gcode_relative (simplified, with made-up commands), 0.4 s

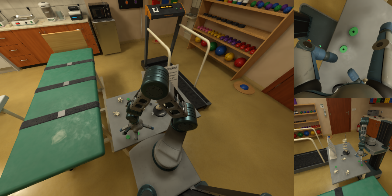R 306 103 87, 0 -1 -100, 95 -32 1, 43, tips 0 -31 128, 124 0 138, 0 31 128, -124 0 138. Base. Head -22 52. Camera 10 135 858, 58 -23 -78, -37 -93 0

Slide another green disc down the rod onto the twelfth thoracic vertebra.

G91 G1 X0.5 Y1.2 Z-50.6 A-0.1 B-0.1 C-1.5 S42.9
